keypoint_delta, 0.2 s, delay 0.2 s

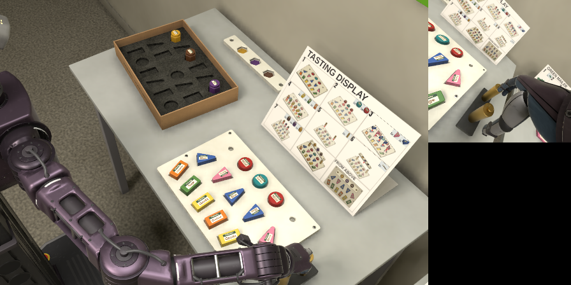R 172 988 418, 0 100 1, 83 0 55, 68, tips 12 -1 104, 20 79 105, 5 79 105, -9 34 55, -18 33 50. Base. Camera 1119, 0 78 62, 100 0 0

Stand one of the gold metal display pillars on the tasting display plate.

R500505500503501502496501497t500506500i500494500m500494500r500500500l500500500 B500500500
